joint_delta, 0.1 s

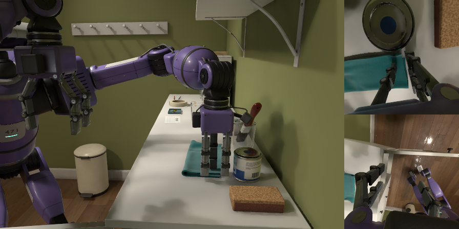R joints 146 53 -69 107 -65 101 -45, 493 38 190, 0 0 -100, -70 -71 0, 100. L joints -44 128 81 79 106 -85 -113, 642 392 33, 0 0 -100, 73 -68 0, 30. Torso joints 220. Camera 1061 -112 348, -74 62 -25, 65 76 -1

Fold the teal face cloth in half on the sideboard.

L482499520503493500503503
